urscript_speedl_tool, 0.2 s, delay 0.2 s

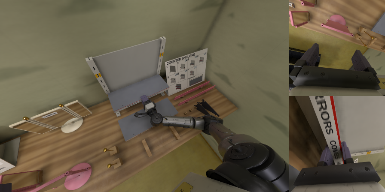R -5 590 348, -46 -1 89, 1 -100 -1, 28. L -388 328 -108, 0 100 0, 82 0 57, 94. Head -35 58. Camera 737, 0 85 53, 100 0 0

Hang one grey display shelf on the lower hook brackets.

speedl(in_tool([0.001, -0.014, 0.002, 0.00, 0.00, 0.00]), a=5) # right
rq_move(255) # right
speedl(in_tool([0.000, 0.000, 0.000, 0.00, 0.00, 0.00]), a=5) # left
rq_move(0) # left
set_head([0.00, 0.00])
